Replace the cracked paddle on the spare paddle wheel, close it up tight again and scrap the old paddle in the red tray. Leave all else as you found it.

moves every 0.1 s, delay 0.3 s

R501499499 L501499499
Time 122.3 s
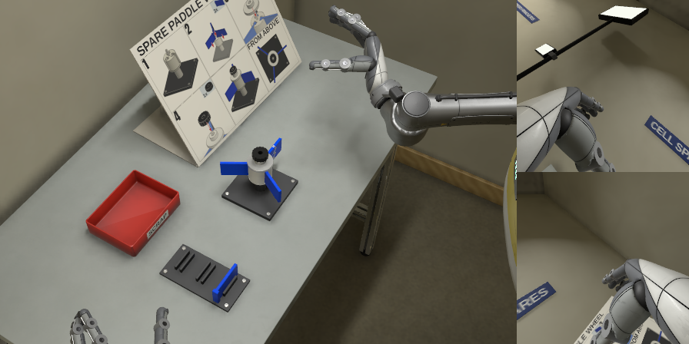C551 R532717511406486532535468588104t509490633i525612635m507613635r489613631e651709461 L451721362474483595585543531104t509510633i525388635m506387635r489387631e560725286

hold
Rr500489501
Rr499455493
Ri501500500r499438468
Rr500449443
Rr500478451
Rr501496475
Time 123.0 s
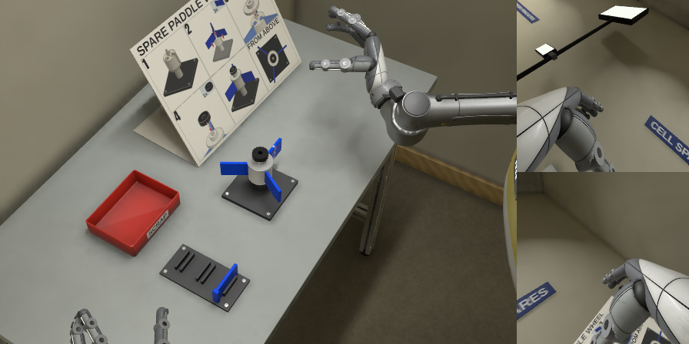C551 R532717511406486532535468588104t509490633i525612635m507613635r488554609e651709461 L451721362473483595585543531104t509510633i525388635m506387635r489387631e560725286

hold
Rt500502501i500499500r501500498
R500499499500499500500t501506501i500496501m500496500
R499500498500497499500t501509501i500493500m500493500
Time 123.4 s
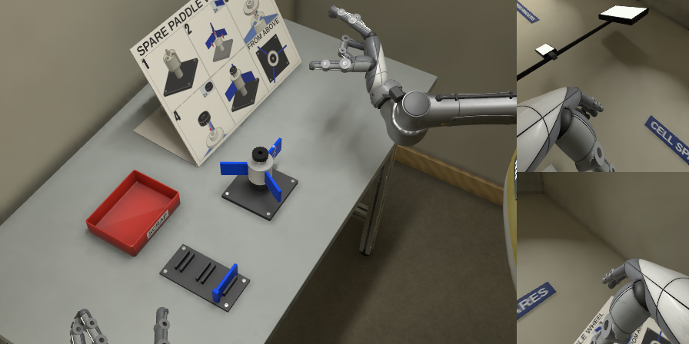C551 R532717511406486532535468588104t509490633i526612635m507613635r489543572e651709461 L451721362473483595585543531104t509510633i525388635m506387635r489387631e560725286

R498501497499494497500t502510500i500491500m500490500
R496502497498490495500i500490500m500490500
R494503496497486493500i500490500m500490500
R493504495497484491500t500502499i500490500m500490500
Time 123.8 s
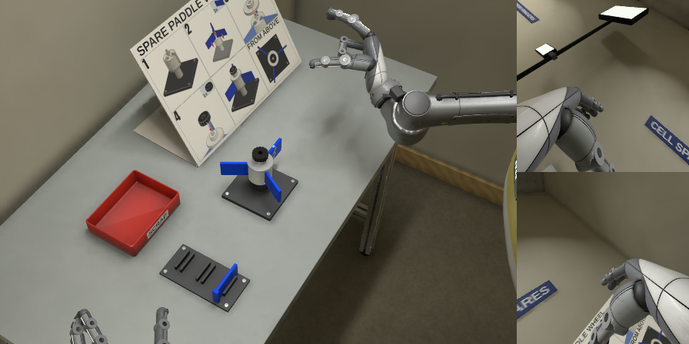C551 R531717510404488526529468590085t510501636i526602635m506604635r489543571e652707463 L451721362473483595585543531104t509510633i525388635m506387635r489387631e560725286

R492504495497483490500t501506500i500490500m500489500
R491505495497482490500t501509500i500490500m500489500
R490504494497481491500t502510500i500490500m500489500
R491504494497482490500t502510500i500495500m500495500
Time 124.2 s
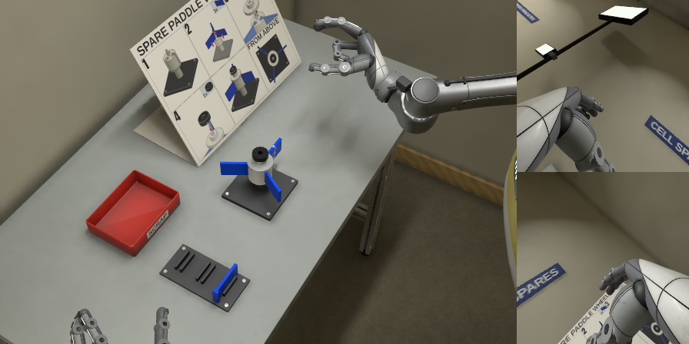C551 R527720508400501505504470595067t511506634i526589636m506590635r489543571e656699472 L451721362474483595585543531104t509510633i525388635m506387635r489387631e560725286

R491505495497482490500t502510500i500496500m500496500
R490505494497482490500t500511499i499493499m500494499r500500499
R490504494497482490500t500499500i500499500m500498500r500501500
R490504494497482490500t500499500i500501500r500500501
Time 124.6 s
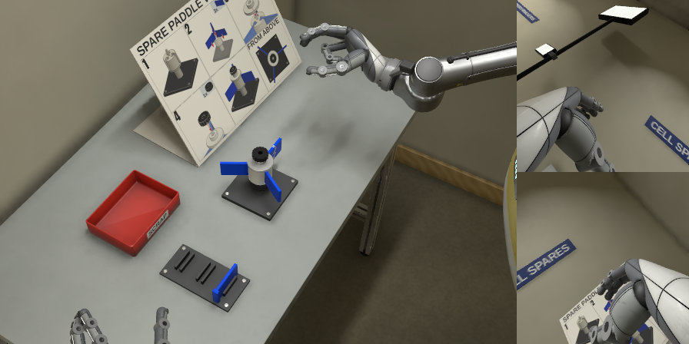C551 R523722505402512482479475595048t513517634i526581636m506582635r489543571e656687485 L451721362473483595585543531104t509510633i525388635m506387635r489387631e560725286

R489504495496482491500t500500501r500500501
R489505495496482491500t500502500
R489504494497482491500e483486519
R489505494498483490500e478480524
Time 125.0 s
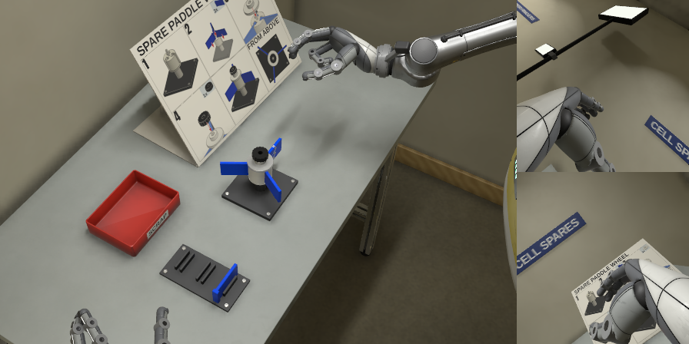C551 R519725502413523457453484587044t514520634i525580635m506580635r489543572e651678496 L451721362473483595585543531104t509510633i525388635m506387635r489387631e560725286

R489505493498484490500e469471531
R489505493498485490500e463465533
R489504492500489489500
R489504488502494488500
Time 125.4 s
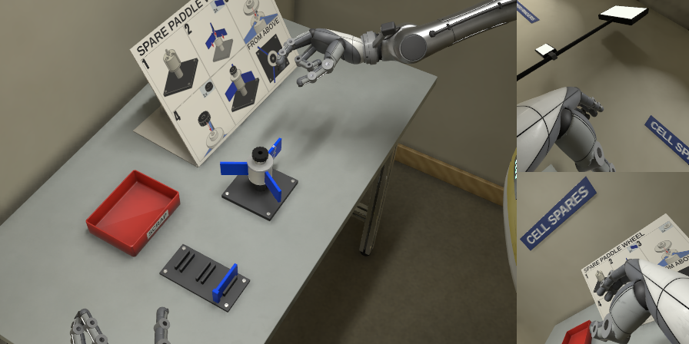C551 R515728499429531437432495573042t514521634i525580635m506580635r489543572e642670505 L451721362473483595585543531104t509510633i525388635m506387635r489387631e560725286

R493503485504498488500e524573451
R499501487507502488500
R499502490509506487500
R495504489510508486500
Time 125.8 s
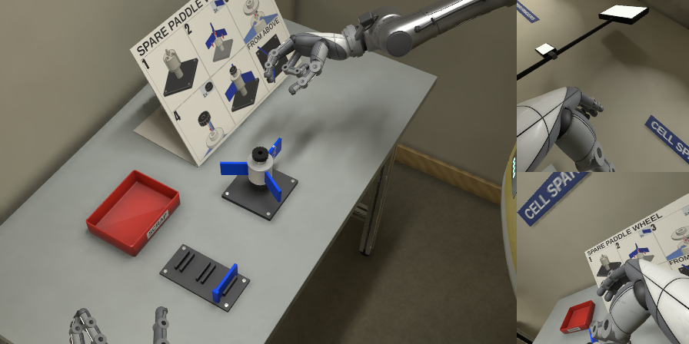C551 R511731494444544430425507566042t514521634i525580635m506580635r489543572e641679502 L451721362473483595585543531104t509510633i525388635m506387635r489387631e561725286

R492506486510508486500
R492505484511509485500
R493504483511508485500
R493503482511508485500
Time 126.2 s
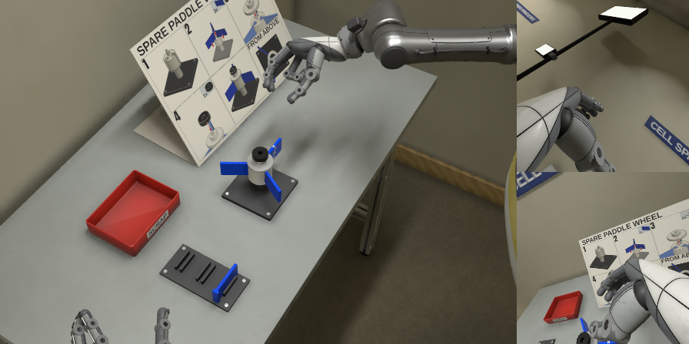C551 R509734491447562442433511573042t514521634i525580635m506580635r489543572e640701483 L451721362473483595585543531104t509510633i525388635m506387635r489387631e560724286

R492504482511508485500
R491505482511508485500
R491505482511507484500
R491506482510507484500
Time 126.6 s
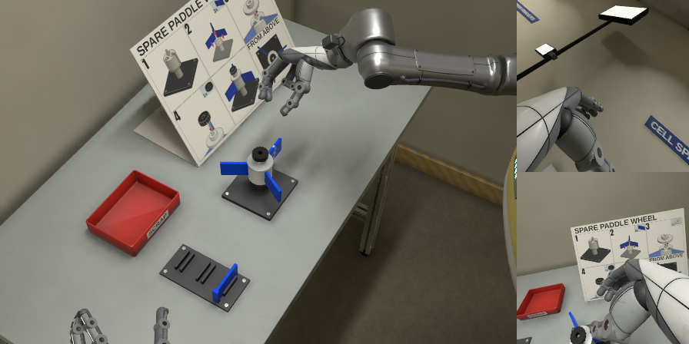C551 R507736485455579459445512583042t514521634i525580635m506580635r489543572e630712475 L451721362473483595585543531104t509510633i525388635m506387635r489387631e560724286

R492506482510507484500
R492506482511507484500
R491506482511507484500
R491507483511507484500e452505495
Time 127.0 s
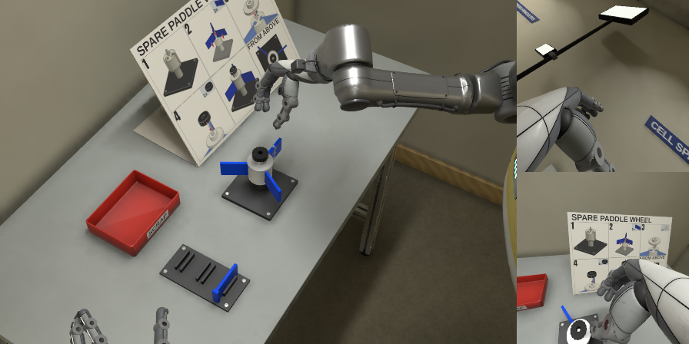C551 R504740480470592476458510590042t514521634i525580635m506580635r489543572e615717472 L451721362473483595585543531104t509510633i525388635m506387635r489387631e560724286

R491508483510507484500e454504494
R493510486509506486500
R494513489507504489500
R497518493504503493500
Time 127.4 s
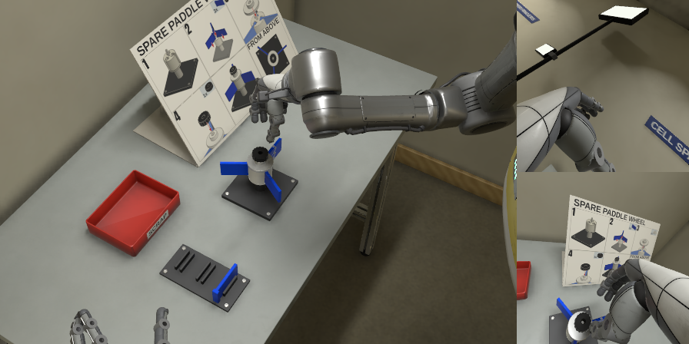C551 R501743474489599492471504596042t514521634i525580635m506580635r489543572e597720469 L451721362473483595585543531104t509510633i525388635m506387635r489387631e561725286

R499521496502501496500
R500521497501500498500
R501519499
R501514500
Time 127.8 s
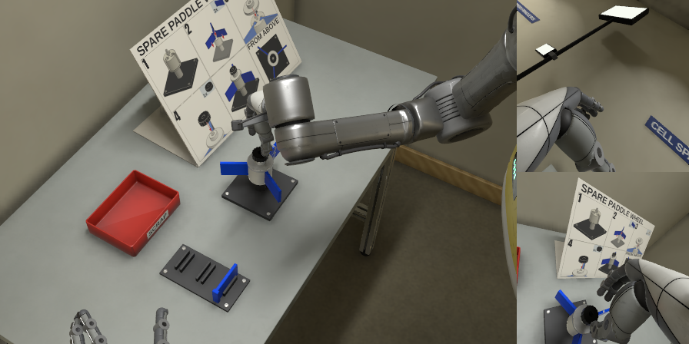C551 R500750472500600499476500597042t514521634i525580635m506580635r489543572e590721465 L451721362473483595585543531104t509510633i525388635m506387635r489387631e561725286

R501509500
hold
hold
hold
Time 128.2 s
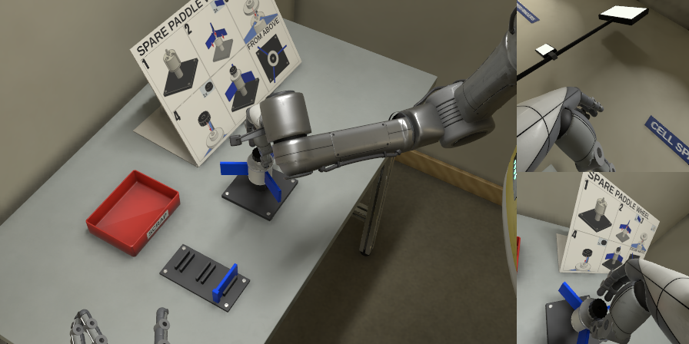C551 R500756472501600500476500597042t514521634i525580635m506580635r489543572e591722464 L451721362473483595585543531104t509510633i525388635m506387635r489387631e561725286

hold
hold
R502498499
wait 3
R499500505t500503500i500497500m500497500e497497506
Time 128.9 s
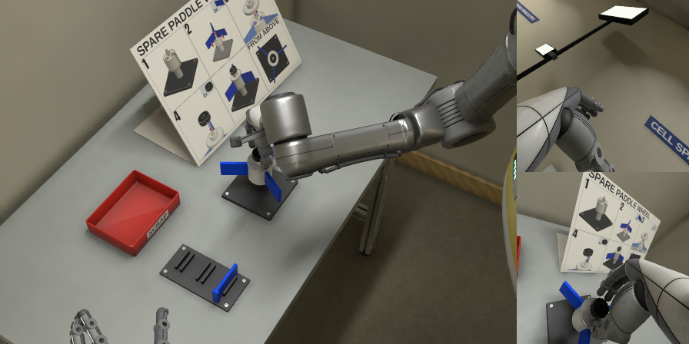C551 R500756471500600500476500597042t514521634i525580635m506580635r489543572e591722464 L451721362473483595585543531104t509510633i525388635m506387635r489387631e561725286

R498500511t501509499i500495499m500495499r500500499
R508499515t500501500i500499500m500499500r500500499
R519499512t501508499i500498500m500498499
R525499494t502523496i499492499m500492498r500501498
R521499475t503533490i499486496m500486495r500500497
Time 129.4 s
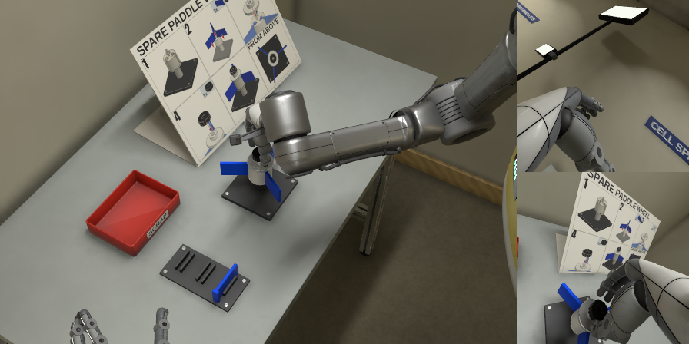C551 R499756474500600500476500597040t514520634i525576635m506576635r489543571e592721466 L451721362473483595585543531104t509510633i525388635m506387635r489387631e561725286

R504499475t499494501i500503500m500503501r500500501
R486500488i501509502e482501496
R472500494i502509502
R466500492i503504501
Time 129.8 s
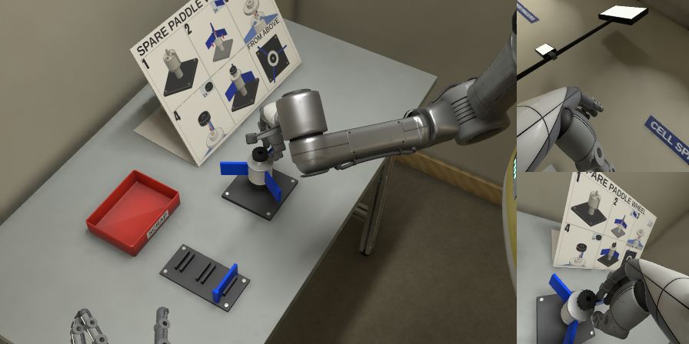C551 R508756470500600500476500597006t518545629i525569633m506566632r489544569e598723463 L452721363474483595585543531104t509510633i525388635m506387635r489387631e561725286

R469500487i502495500
R476499486i501496500m501496500
R487499506i500497500m501492499
R498498529m501494499e500493518
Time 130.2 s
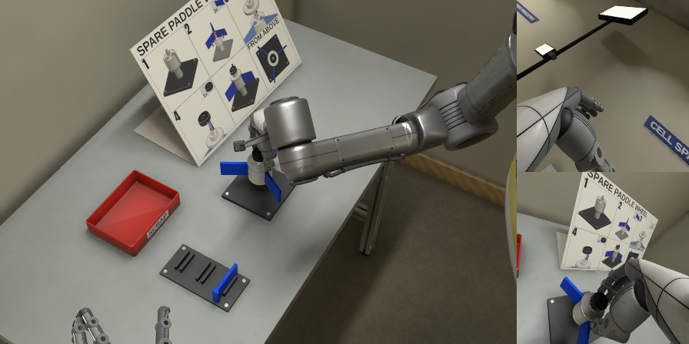C551 R498756469501600500477500597041t514524634i526581636m506583636r489544571e587722462 L451721363473483595585543531104t509510633i525388635m506387635r489387631e560725286

R512498528m500499500e513494518
R524499514m500501500e522498510
R529499508e527500506
R530499509t501507500e528500507
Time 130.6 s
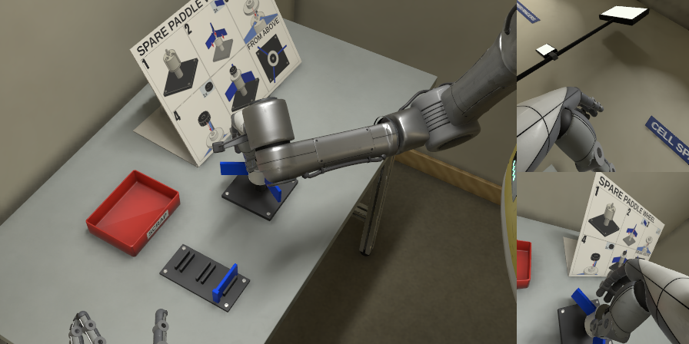C551 R493756473501600500476500597036t514524634i526577636m507576635r489544571e586721465 L451721362473483595585543532104t509510633i525388635m506387635r489387631e561725285

R527499493t502509500e522503498
R521500474e513506488
R503500475t500501500
R485500488t500499500
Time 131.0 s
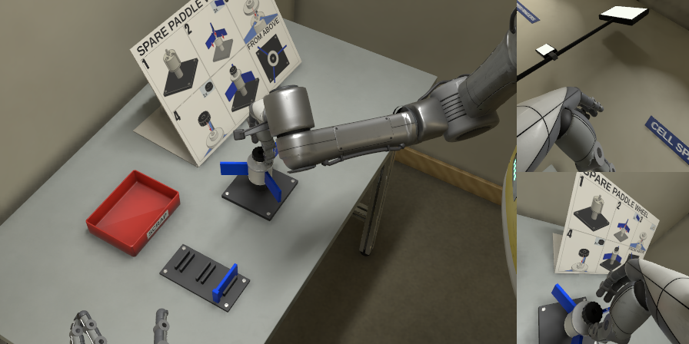C551 R504756476500600500476500597038t514523634i526577636m507577635r489544571e597721467 L451721362474483595585543531104t509510633i525388635m506387635r489387631e561725286

R473499495
R469499492t500499500i501495499
R472500487i501491499
R477499487i500493499
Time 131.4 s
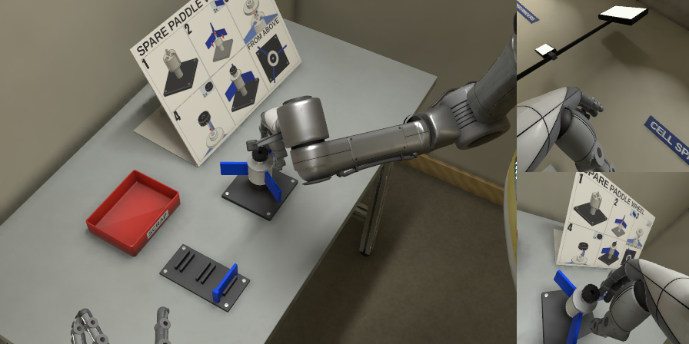C551 R503756469500600500477500597039t514525634i525584636m507577635r489544571e593723463 L452721363474483595585543531104t509510633i525388635m506387635r489387631e560725286

R486499507i500499500m500492499e487496506
R496499528i500501500m500492498e499492518
R511498528i500502500m500498499
R524498513m500501500
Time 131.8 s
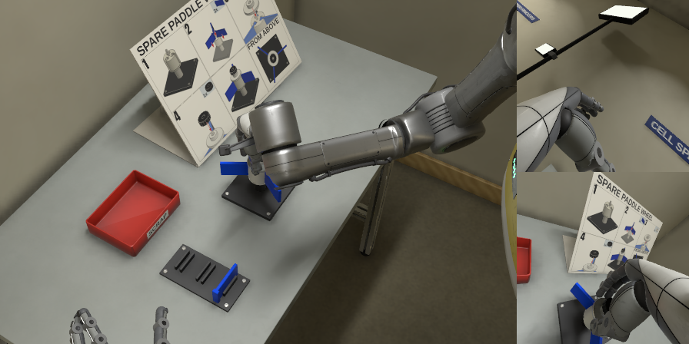C551 R493756466501600500476500597036t514525634i526575635m507579636r489544571e584722461 L451721362473483595585543531104t509510633i525388635m506387635r489387631e561725286

R530499507
R531499510t501506499
R527499494t501508499
R520500474t501506499e513505490
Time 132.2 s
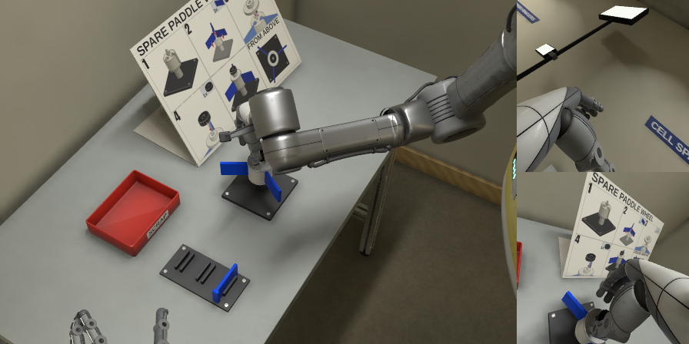C551 R500756474500600500476500597043t513518635i526577635m507577635r489544571e592721466 L451721362473483595585543532104t509510633i525388635m506387635r489387631e561725286

R503500474t500501500
R485499488t500499500
R473499495
R469499492i501494500
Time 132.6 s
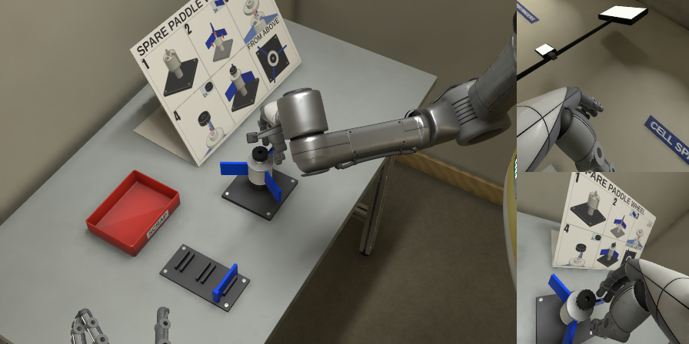C551 R508756469500600500476500597036t514526634i525579635m507577635r489544571e598722464 L452721363474483595585543531104t509510633i525388635m506387635r489387631e560724286

R472500487i501491499
R477499487i500493499
R486499507i500499500m500492499e487496506
R497498528i500502500m500492498e499493518
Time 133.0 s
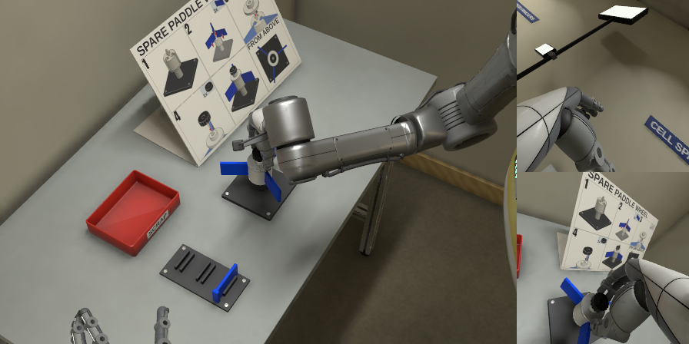C551 R498756468501600500476500597040t514524634i526578636m506583636r489544571e587722461 L451721363474483595585543531104t509510633i525388635m506387635r489387631e560724286

R511498528m500499500e513495517
R524499513e522499509
R530499508
R531499510m500501500
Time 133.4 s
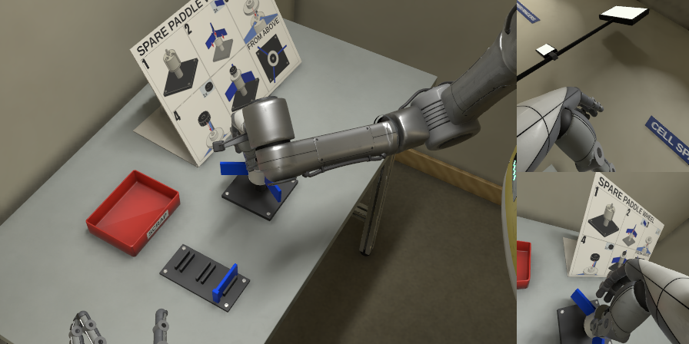C551 R493756473501600500476500597035t514524634i526576635m507575635r489544571e586721465 L451721362473483595585543532104t509510633i525388635m506387635r489387631e561725286

R527499494t501508499
R520500474
R502500474t500501500
R485499487
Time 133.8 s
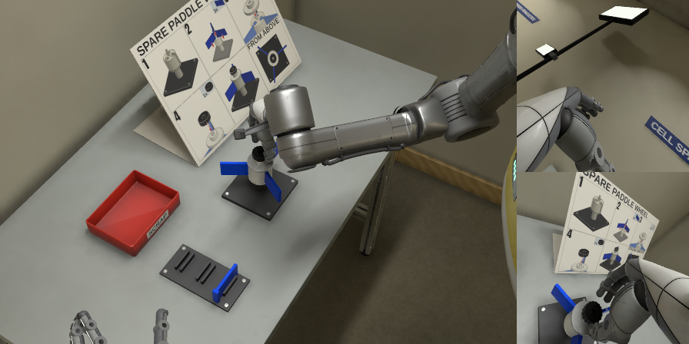C551 R506756475500600500476500597037t514524634i526577635m507577635r489544571e597721466 L452721362474483595585543531104t509510633i525388635m506387635r489387631e561725286

R474499495e472499499
R469500492i501494500
R472500487i500490499
R477499487i500493499
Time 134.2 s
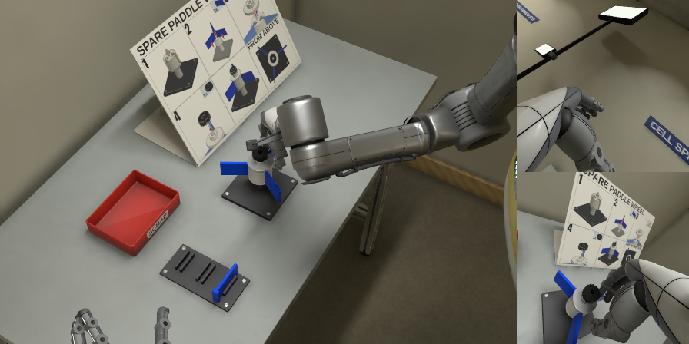C551 R503756469500600500477500597040t514525634i525585636m507577635r489544571e593723463 L452721363474483595585543531104t509510633i525388635m506387635r489387631e560725286

R486499507i500499500m500491499
R496498529i500502500m500492498
R511498528m500498499e513494517
R524499513i500501500m500501500e523498511
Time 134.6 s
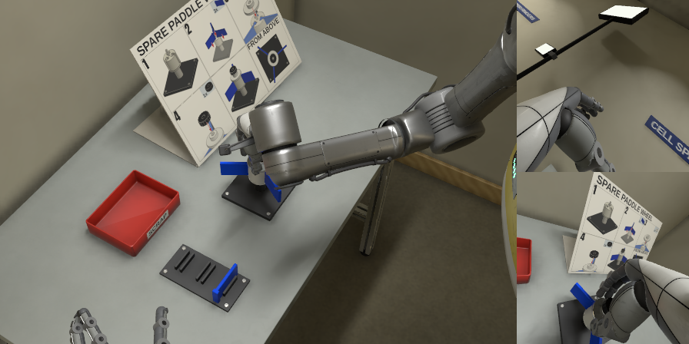C551 R493756466501600500476500597036t514525634i526575635m507580636r489544571e584722461 L451721362473483595585543531104t509510633i525388635m506387635r489387631e561725286

R530499507e528500508
R531499510
R527499494t501508499
R521500475
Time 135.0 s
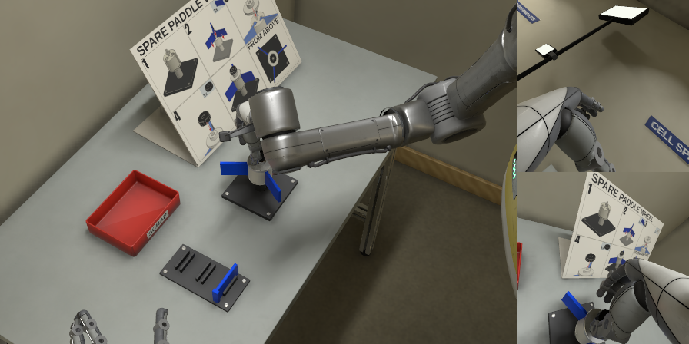C551 R498756474500600500476501597042t513518634i526577635m507576635r489544571e592721466 L451721362473483595585543532104t509510633i525388635m506387635r489387631e561725286

R503500475t500501500
R485499488t500499500
R473499495e472499498
R469499492e469498497
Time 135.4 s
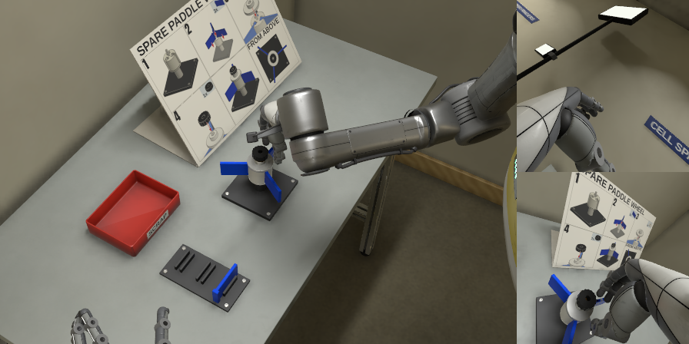C551 R508756470500600500476500597035t514525634i526577635m507577635r489544571e598723463 L452721363474483595585543531104t509510633i525388635m506387635r489387631e561725286

R472500487i501491499e472499494
R477499487i500493499
R486499507i500499500m501492498
R497498527m500492499
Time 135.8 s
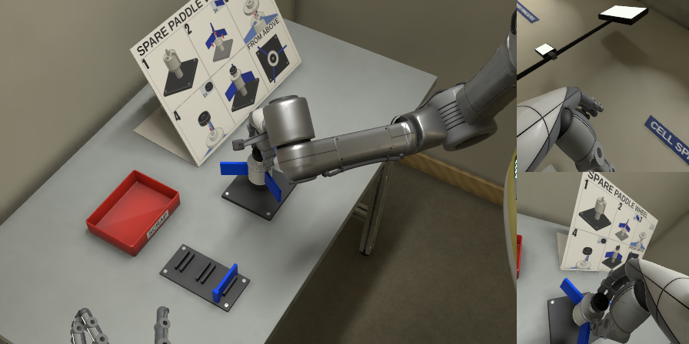C551 R498756469501600500476500597040t514524634i526579635m506583636r489544571e587722462 L451721363474483595585543531104t509510633i525388635m506387635r489387631e560724286

R513498522m500499500
R525499502i500501500e521502504
R521499492m500502500e516502500
hold
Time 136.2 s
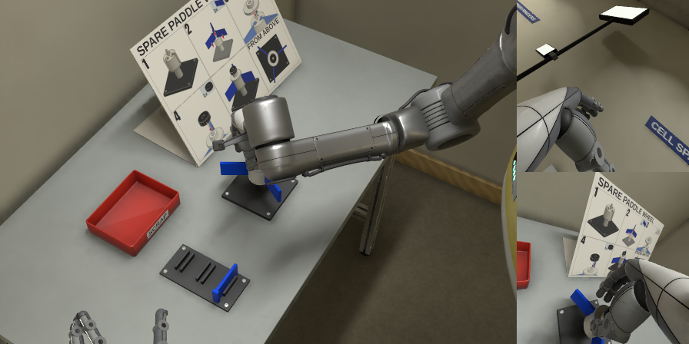C551 R493755473501600500476500597035t514524634i526576635m507575635r489544571e586721464 L451721362473483595585543532104t509510633i525388635m506387635r489387631e561725286

hold
hold
hold
hold
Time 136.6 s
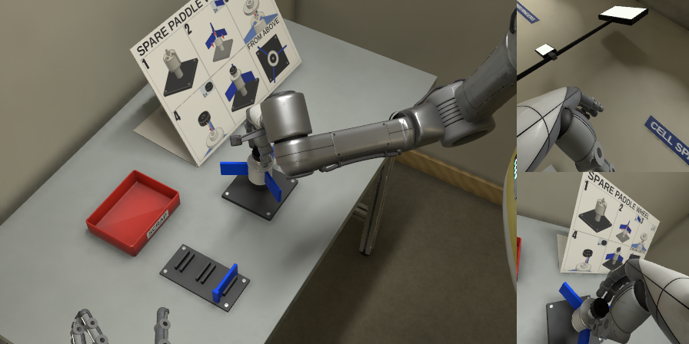C551 R500755471500600500476500597037t514524634i526577635m507577635r489544571e591722464 L452721362473483595585543531104t509510633i525388635m506387635r489387631e561724286

R501498505
R501499511
R509499515
R519499513
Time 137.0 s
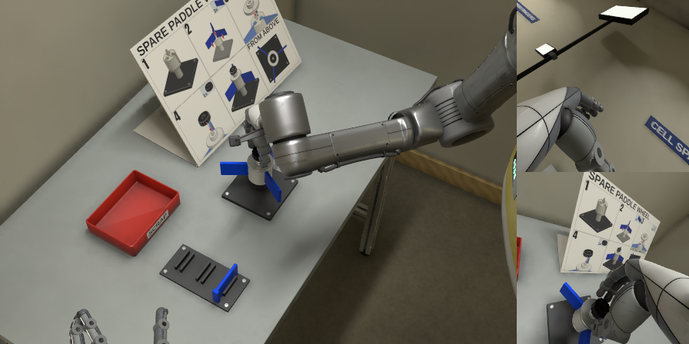C551 R499756471500600500476500597037t514524634i526577635m507577635r489544571e591722465 L451721362474483595585543531104t509510633i525388635m506387635r489387631e561725286

R525500494t501506500
R522500474t501506500
R505500475t500502500e498505489
R486499488t500499500e482501497
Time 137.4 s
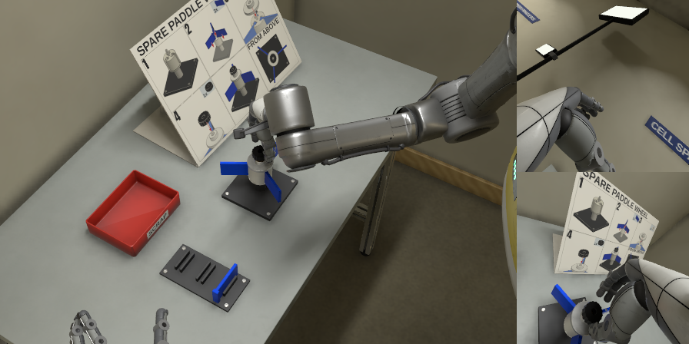C551 R504755476500600500476500597039t514522634i526577635m507577635r489544571e597721466 L451721362473483595585543531104t509510633i525388635m506387635r489387631e561725286

R473499495t500499500
R468499492
R471500487i501490499
R477499487i500493499
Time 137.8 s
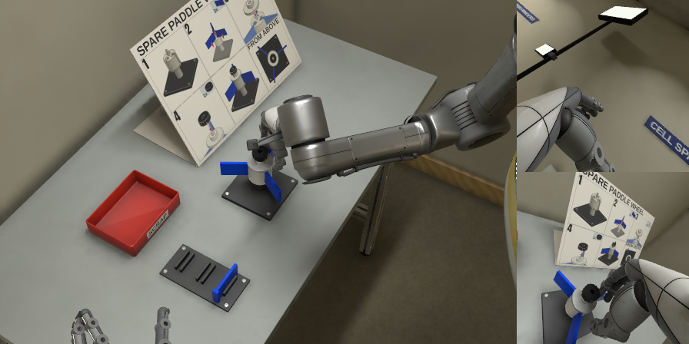C551 R505755469500600501477500597040t514524634i524584636m507577635r489544571e593723463 L452721362474483595585543531104t509510633i525388635m506387635r489387631e560725286

R486499507i500499500m500491499
R496499529m500493499e499493517
R508498528i500502501m500499500e509494517
R516498512e515499509
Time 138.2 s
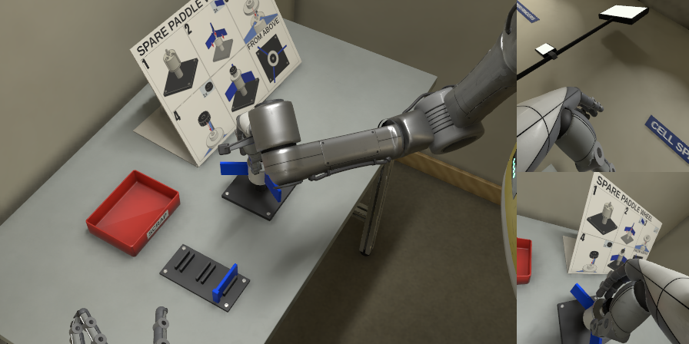C551 R493756466501600500476500597037t514524634i526575635m507579635r489544571e584722461 L451721362473483595585543532104t509510633i525388635m506387635r489387631e561725286

R521498502e518501503
R524499504m500501500e521501504
R523499507t501507500e520499505
R519500505t501508499e516500504
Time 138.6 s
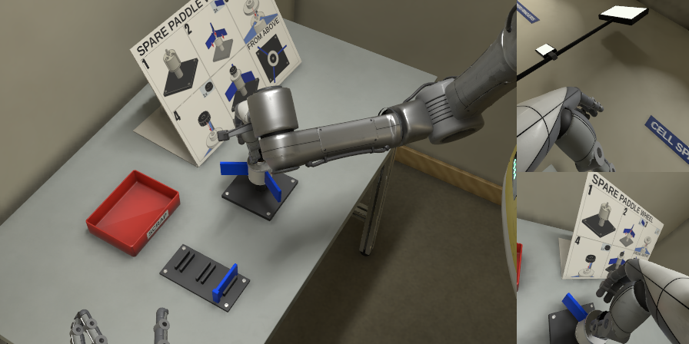C551 R497755474500600500476500597042t513519635i526577636m507576635r489544571e589721465 L451721362473483595585543532104t509510633i525388635m506387635r489387631e561725286

R507500495t501507499
R495500484t500502500
R488499485t500499500
R489498493t500498500
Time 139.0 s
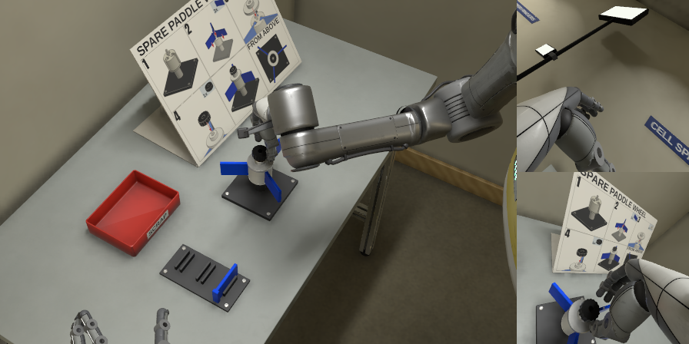C551 R504755476500600500476500597036t514525634i526577636m507577635r489544571e596721466 L452721362474483595585543531104t509510633i525388635m506387635r489387631e561725286

R494498499
Rt500499500
R501499500
hold
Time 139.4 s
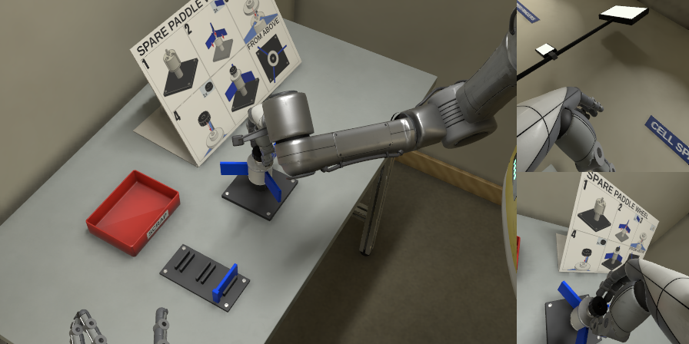C551 R500755471501600500476500597036t514525634i526577636m507577635r489544571e591722464 L451721362473483595585543531104t509510633i525388635m506387635r489387631e561725286

Rt500501500i500497500m500498500
R500499499500500501500t501504500i500494499m500495500
Ri500494499
Rt501504500i500495500m500495500
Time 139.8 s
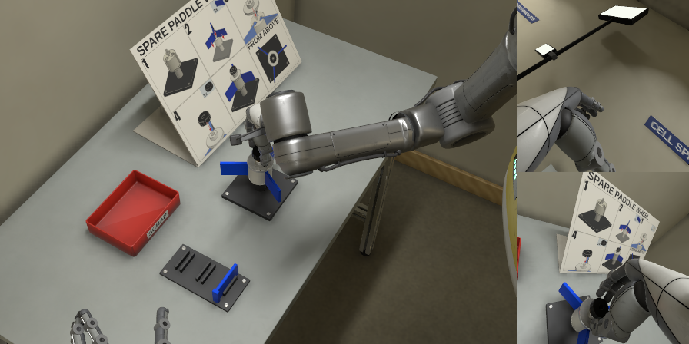C551 R500755471500600500476500597036t514525634i526576636m507577635r489544571e591722464 L451721362473483595585543531104t509510633i525388635m506387635r489387631e561725286

Rt500503500i500501500m500501500
Rt500504499i499498499m500497499
R501500499500498500500t501511497i499495498m499494497r500500497
R501499500500489500500t501516496i499492498m499491497
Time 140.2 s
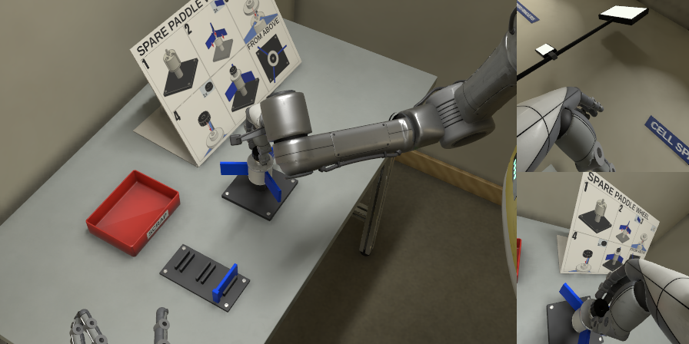C551 R500755471500600500476500597029t515528634i526573635m507574636r489544571e591722464 L451721362473483595585543531104t509510633i525388635m506387635r489387631e561725286

R501499500500476500500t501515496i499492498r500500497e517488526
R501499500500461500500t501515496m500491497r500500497
R501498500500449501500t501515496r500500497e533467557
R501498500500443501500t501515496r500500497
R501498500500442501500t501516496m500493498r500501497
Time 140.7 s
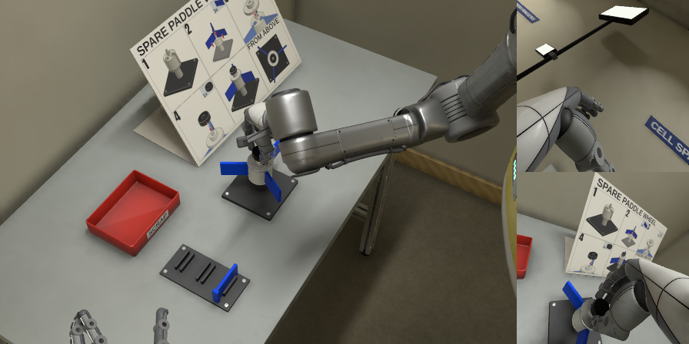C551 R499755471500600500455500589026t515530634i526571635m506572635r489544568e597718473 L451721362474483595585543531104t509510633i525388635m506387635r489387631e561724286

R500498500499442501500t500516496r500501497e510437562
R500498499499443501500t500516496i499494499r500501497
R500497500499453500500t500516496r500501498
R500496500498466501500t500516496r500501498
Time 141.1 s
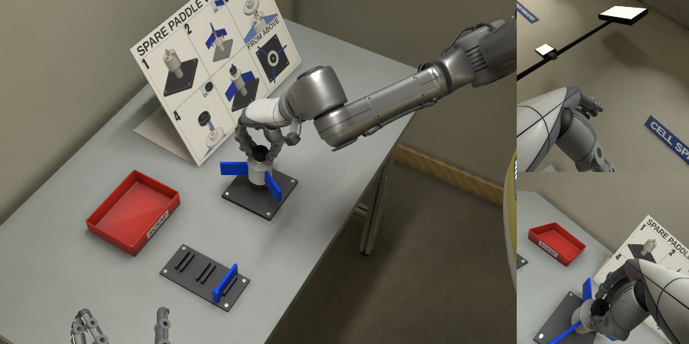C551 R500755471500600501402500521026t515529634i526570635m506572635r489545563e606698498 L452721362474483595585543531104t509510633i525388635m506387635r489387631e561725286

R500492500498481501500t500516496r500501499
R500488500t500517495r500501499
R500486499t500516495
R501487499t500516495
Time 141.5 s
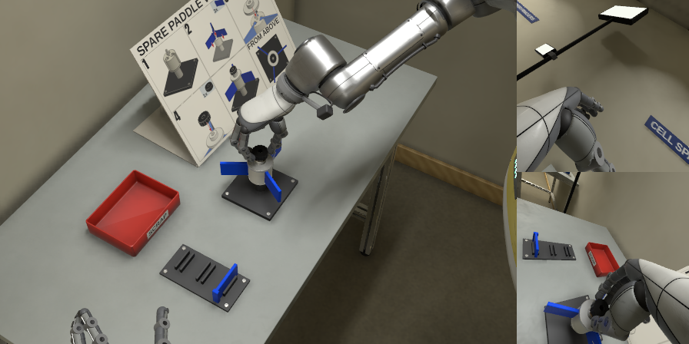C551 R500754471500600500404500471026t515529634i526570635m506572635r489546560e601678512 L451721363473483595585543531104t509510633i525388635m506387635r489387631e561725286

R501491499t500515496
Rt499515496
Rt499515496
Rt499515496
